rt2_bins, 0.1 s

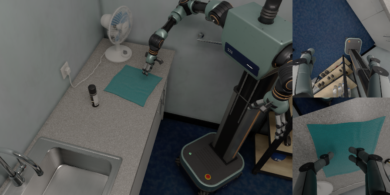R 383 -460 107, 22 -2 -98, 84 51 17, 37, tips 0 -28 145, 12 26 147, -12 26 147. L 314 326 443, 0 0 -100, 0 -100 0, 126, tips 0 75 145, 12 -74 147, -12 -74 147. Camera 1008 593 1211, -34 -58 -74, -87 49 1

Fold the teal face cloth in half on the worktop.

0 116 124 123 131 143 131 181 128 128 128 128 128 128 128 128 128 128 128 128 128 128 128 0 128 128 128 128 128 128 128 128 128
